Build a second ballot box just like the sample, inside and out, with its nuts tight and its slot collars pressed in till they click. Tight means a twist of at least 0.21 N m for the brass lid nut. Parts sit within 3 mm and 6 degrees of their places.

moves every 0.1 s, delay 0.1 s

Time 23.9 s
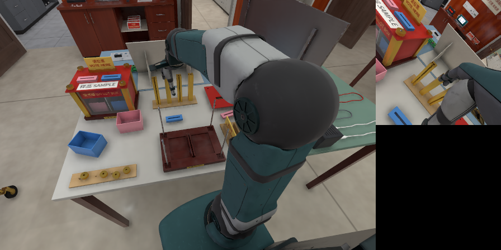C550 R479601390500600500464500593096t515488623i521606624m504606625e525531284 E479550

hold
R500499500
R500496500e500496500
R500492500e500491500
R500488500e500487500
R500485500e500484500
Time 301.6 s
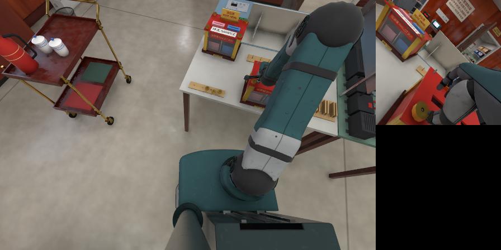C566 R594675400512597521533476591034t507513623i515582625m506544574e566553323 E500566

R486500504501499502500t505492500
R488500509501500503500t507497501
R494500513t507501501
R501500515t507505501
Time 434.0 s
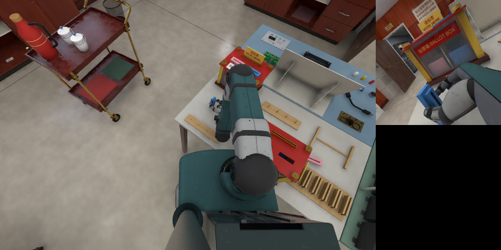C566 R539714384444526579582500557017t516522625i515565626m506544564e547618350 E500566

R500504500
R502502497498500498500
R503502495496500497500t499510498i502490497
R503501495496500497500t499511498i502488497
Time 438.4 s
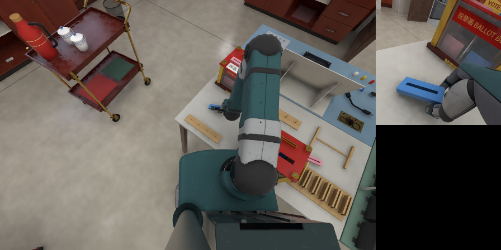C566 R550724377477597512544500590019t515522624i515568625m506543574e553586346 E500566

Rt500496500i500507500
hold
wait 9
R500501500
hold
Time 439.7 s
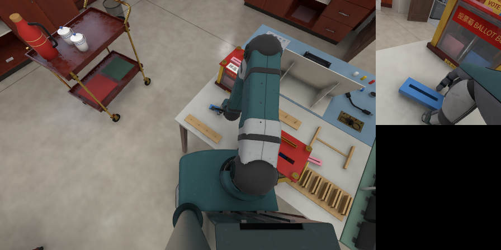C566 R550724377477597512544500590032t515514624i515579625m506543574e553586346 E500566

hold
hold
R496499501500499500500
R492498502501498500500
R490497503502497499500
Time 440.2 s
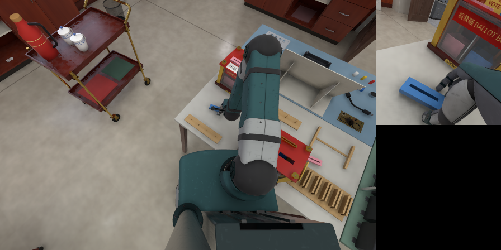C566 R549724377477597512544500590032t515514624i515579625m506543574e552586346 E500566

R489497504502496499500
R490498503501496499500
R492498503501497499500
R495499502
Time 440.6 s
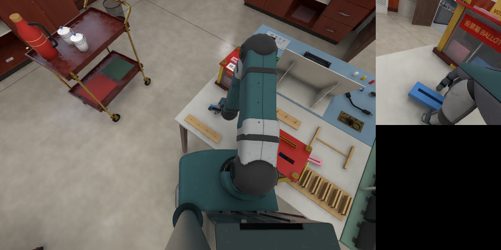C566 R545723379478597512538497592032t515514624i515579625m506543574e549586347 E500566

hold
hold
hold
Rt500507500i500495500
hold
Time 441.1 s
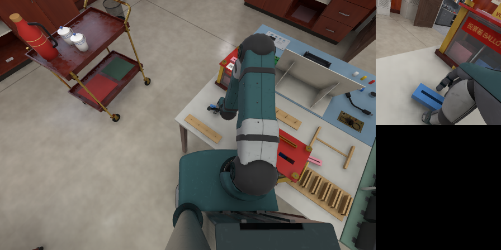C566 R544723379478597513538496593030t515516624i515578625m506543574e548586347 E500566

Rt500506500i500495500
Rt500504500i500495500
Rt500504500
Ri500496500
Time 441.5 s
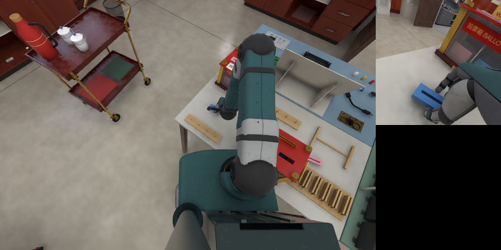C566 R544723379478597513538496593021t515522624i515572625m506543574e548586347 E500566

Rt500504500i500495500
Rt500504500
Rt500501500i499500500
Rt500504499i501495499
Rt501510497i502490497m500500497
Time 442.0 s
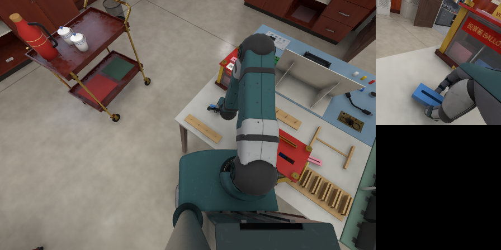C566 R544723379478597513538496593017t515525625i515570626m506543574e548586347 E500566

Rt501514496i502485496
Rm500500497
Ri501487497m500500497
Rm500500497
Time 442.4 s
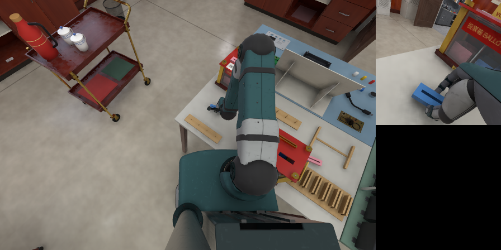C566 R544723379478597513538496593015t516526624i515568625m507543570e548586347 E500566

Rm500500497
hold
R499500500499497498500m500500497
R499500501497491493500
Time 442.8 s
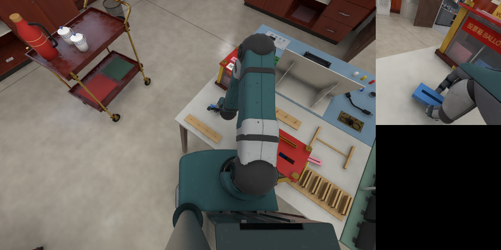C566 R544723379478597512537497593015t516526624i515568625m507543567e548586347 E500566

R498500501497486490500m500500497
R498500501497485489500
R498500500498489492500
R499500500499495496500m500501499
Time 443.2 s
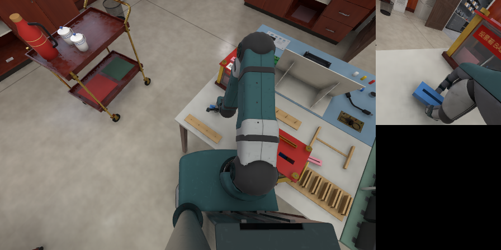C566 R544723380491599505519496598015t516526624i515568625m507543564e547584346 E500566

hold
hold
hold
R500493500
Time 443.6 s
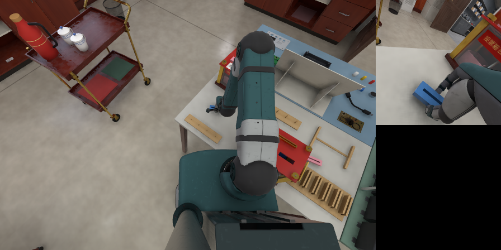C566 R544723379492600505516497599015t516526624i515568625m507544563e547584346 E500566

R500485500
R500482500
R500484499
R500491500
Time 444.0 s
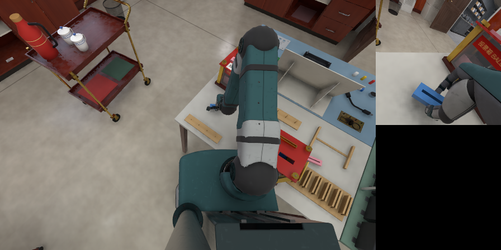C566 R544717379492600505516497599015t516526624i515568625m507544563e547577344 E500566

hold
R500500500
hold
R500498500
R500491500
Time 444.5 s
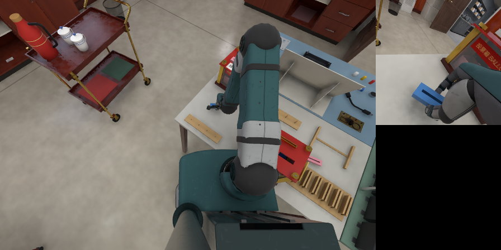C566 R544716379492600505516497599015t516526624i515568625m507544563e547576343 E500566

R500482500
R500469500t499513497m500501500
R500457500
R500449500
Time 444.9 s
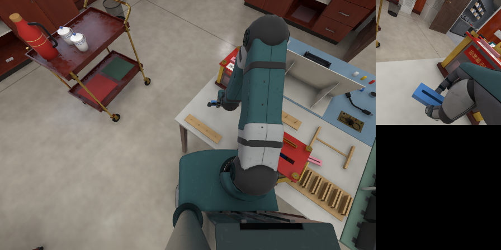C566 R544703379492600505516496599015t514526624i515568625m507545563e546564336 E500566

R500446500
R500446500
R502446500
R510449500500503500500
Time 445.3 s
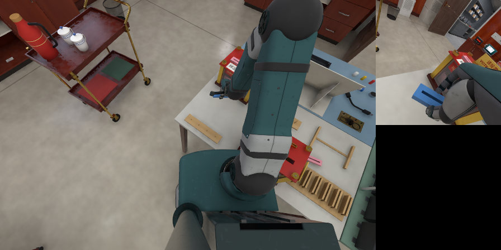C566 R544679379492600505516496599016t514526624i515568625m507545563e545545319 E500566

R520453500500506501500
R534466499500510501500t502513497
R546479498500513501500
R553490496500514501500
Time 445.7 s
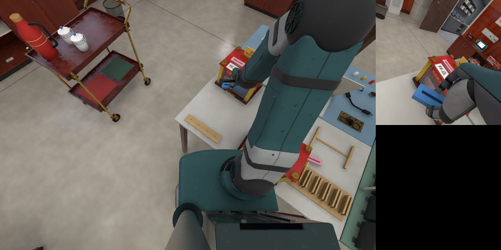C566 R557664379491599507530496595016t514526624i515568625m507545563e549536305 E500566

R556497492500515501500
R557500489500515501500
R557501486501515501500
R556501483501515500500
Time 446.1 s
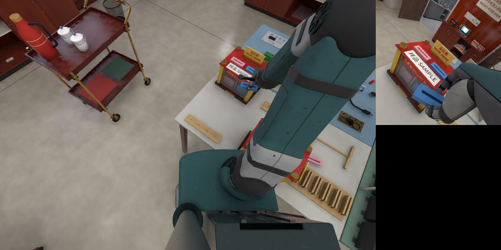C566 R580663375491599509551497586016t514526624i515568625m507545563e557536302 E500566

R555501480501515500500
R554500477501515500500
R553500474501516501500
R552501471501516501500
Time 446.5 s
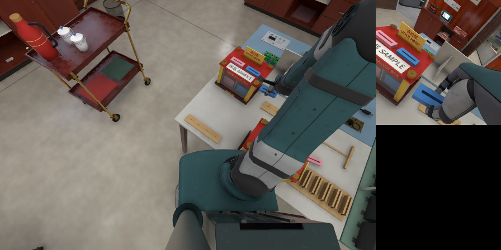C566 R600663367492599512567496574016t514526624i515568625m507545563e563536300 E500566

R550501469501515500500
R549501467501515500500
R547501464500515500500
R545501461500515500500
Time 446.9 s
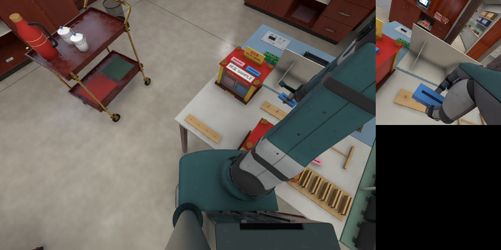C566 R622663353494599515584497555016t514526624i515568625m507545563e572537294 E500566

R543501459501515500500
R541501458501515500500
R539501456501515500500
R536501453501515500500
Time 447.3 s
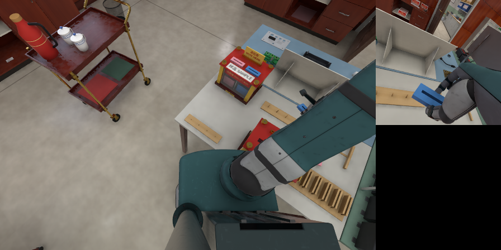C566 R637663338496598518593497537016t514526624i515568625m507545563e576537290 E500566

R533501452501514500500
R530501453500513499500
R526501457500512500500
R519501466501510500500
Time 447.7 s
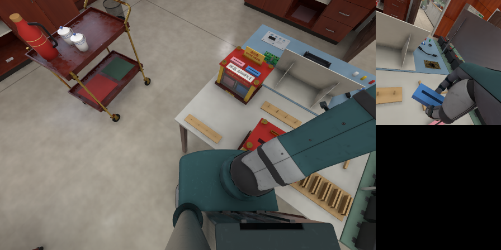C566 R652663318500598520599497515016t514526624i515568625m507545563e582537282 E500566

R512500477500506499500
R506500487500503499500
hold
hold
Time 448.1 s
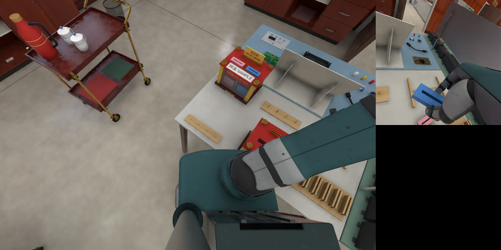C566 R655663312502598521600496509016t514526624i515568625m507545563e583538280 E500566

Rt503513497
B500500501
B496500506
B488500515
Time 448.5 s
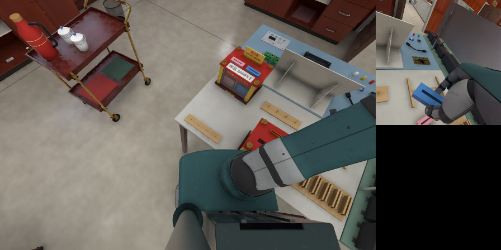C566 R655663311502598520600496509016t516526624i515568625m507545563e583538279 E500566

B479500526
R499500498 B471499537
R499500500 B464498548
B458498555
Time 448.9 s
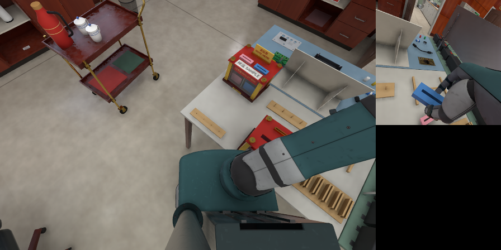C566 R655663312502598520600496509016t516526624i515568625m507545563e583538279 E500566

B452497561
B446497568
Rt500513497 B443496572
B441496576
